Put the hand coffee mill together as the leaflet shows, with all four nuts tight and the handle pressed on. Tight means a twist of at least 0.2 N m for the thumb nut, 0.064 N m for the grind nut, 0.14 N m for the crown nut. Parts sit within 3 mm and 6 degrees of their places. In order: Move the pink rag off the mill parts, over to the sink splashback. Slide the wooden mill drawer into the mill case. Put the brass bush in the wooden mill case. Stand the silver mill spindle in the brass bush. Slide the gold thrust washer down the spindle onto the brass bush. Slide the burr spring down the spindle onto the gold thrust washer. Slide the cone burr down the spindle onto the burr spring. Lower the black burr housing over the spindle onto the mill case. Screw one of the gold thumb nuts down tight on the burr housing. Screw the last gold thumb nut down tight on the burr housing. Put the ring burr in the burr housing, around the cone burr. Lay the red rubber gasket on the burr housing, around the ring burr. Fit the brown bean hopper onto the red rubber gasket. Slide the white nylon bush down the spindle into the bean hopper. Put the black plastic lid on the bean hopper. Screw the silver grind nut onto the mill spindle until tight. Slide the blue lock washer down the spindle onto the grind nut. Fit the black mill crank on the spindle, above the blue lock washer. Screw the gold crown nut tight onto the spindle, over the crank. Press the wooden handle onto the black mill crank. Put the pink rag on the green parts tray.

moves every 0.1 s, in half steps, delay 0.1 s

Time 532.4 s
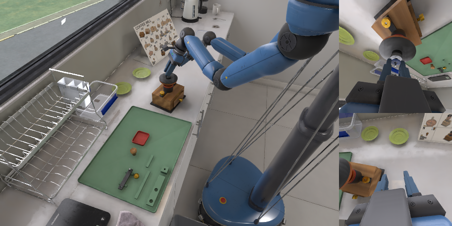C545 R519682537435575513520500598044e622651486 L497672494457589489525500403024e559635431

L500502500
hold
hold
L500500500
hold
L500500500
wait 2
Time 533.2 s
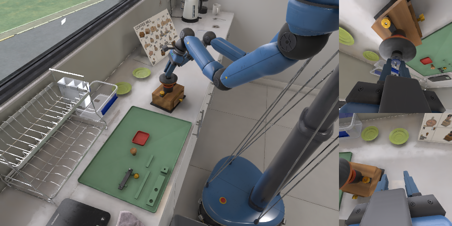C545 R519682537435575513520500598044e622651486 L497673494457589489525500403024e559635431

L500500500500500500515
L500500498500500500510
hold
hold
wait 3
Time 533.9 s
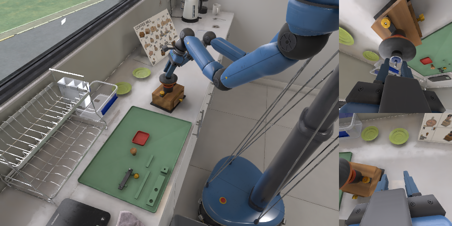C545 R519682537435575513520500598044e622651486 L497673494457589489525500403034e559635431

hold
hold
L502488500
L502476500500500500503
